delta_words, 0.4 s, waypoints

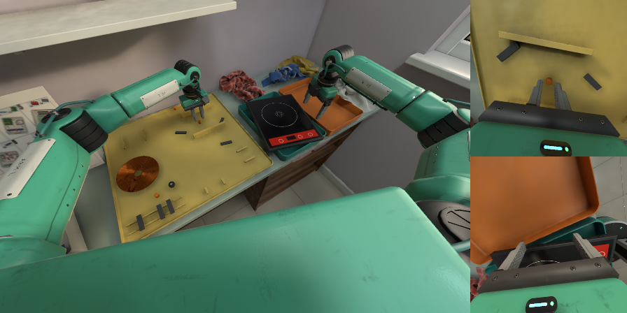R 348 472 573, 0 100 0, 26 0 -96, 100. L -171 513 560, 0 100 1, -85 0 -52, 25. Base. Camera 1357, 0 84 55, 100 0 0

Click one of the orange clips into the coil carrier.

R right 0 tipaway 0 L left 1 down 3 tipaway 0 B500500500
